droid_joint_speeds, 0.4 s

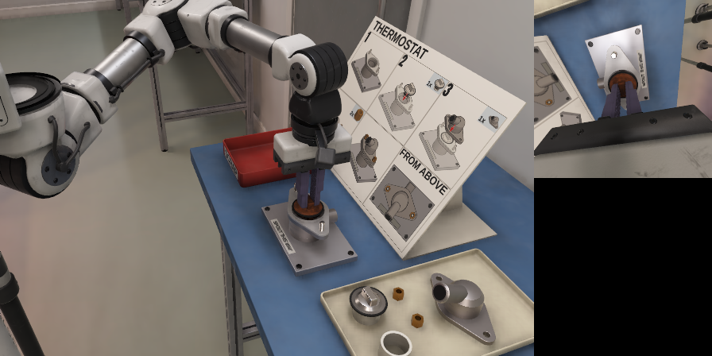R joints -33 107 81 116 70 90 17, 612 -196 84, 0 0 -100, -98 21 0, 11. Torso joints 559. Camera 231 -688 568, 42 69 -58, 86 -52 0

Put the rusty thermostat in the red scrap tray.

[0.00, 0.03, -0.04, -0.03, -0.04, 0.03, 0.01, 1.00, 0.000]
